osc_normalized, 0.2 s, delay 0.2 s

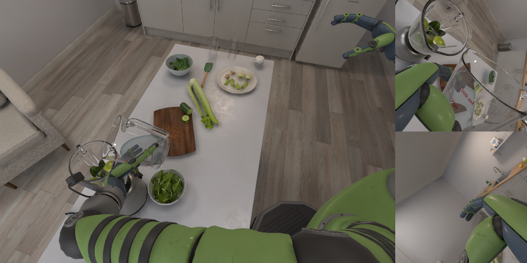R 508 -9 627, 56 82 -11, 82 -54 18, 118, tips 15 -28 141, 23 110 144, 6 110 144. L 531 611 459, 46 -88 -8, -54 -36 76, 102, tips 13 9 145, 24 -107 143, 6 -108 143. Camera 212 613 956, 50 -26 -82, -47 -88 -1

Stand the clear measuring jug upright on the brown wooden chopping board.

[0.001, 0.002, 0.000, 0.000, 0.000, 0.000, -1.00, 0.000, 0.000, 0.000, 0.000, 0.000, 0.000, 0.000, 0.000, 0.000, -0.009, -0.022, -0.007, 0.021, -0.002, 0.001, -0.47, 0.000, 0.000, 0.000, 0.000, 0.000, 0.000, 0.000, 0.000, 0.000]
